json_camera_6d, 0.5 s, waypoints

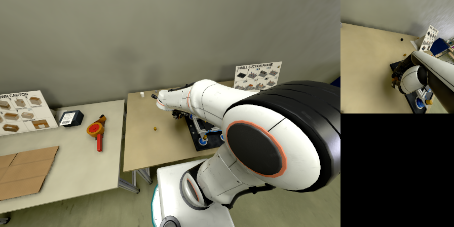R 56 19 785, -1 64 77, 68 -56 48, 6, tips 21 51 177, 34 78 179, 9 79 178, -14 61 80, -31 59 72. Base. Camera 725, 0 -63 -78
{"arm": {"position": [0.056, 0.019, 0.785], "rotation": [-0.735, -0.528, 0.425, 0.678, -0.559, 0.478], "gripper": 0.006, "thumb": [0.021, 0.051, 0.177], "index": [0.034, 0.078, 0.179], "middle": [0.009, 0.079, 0.178], "ring": [-0.014, 0.061, 0.080], "little": [-0.031, 0.059, 0.072]}, "base": [0.000, 0.000, 0.000]}

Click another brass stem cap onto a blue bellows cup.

{"arm": {"position": [0.159, -0.033, 0.803], "rotation": [-0.732, -0.529, 0.429, 0.681, -0.569, 0.460], "gripper": 0.000, "thumb": [0.024, 0.065, 0.173], "index": [0.032, 0.069, 0.176], "middle": [0.008, 0.073, 0.175], "ring": [-0.014, 0.062, 0.079], "little": [-0.030, 0.059, 0.072]}, "base": [0.000, 0.000, 0.000]}
